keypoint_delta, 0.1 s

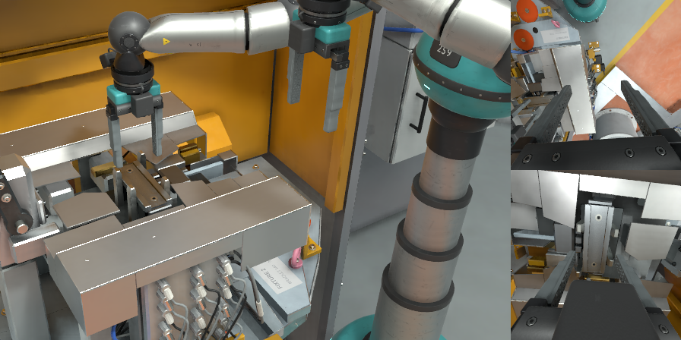R -177 660 992, 0 100 1, -83 0 -55, 64. L 103 469 841, 0 100 0, 52 0 -85, 80. Camera 811, 3 57 82, 100 -5 0

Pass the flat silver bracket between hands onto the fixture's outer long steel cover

R501522499500500501500500501 L500500500
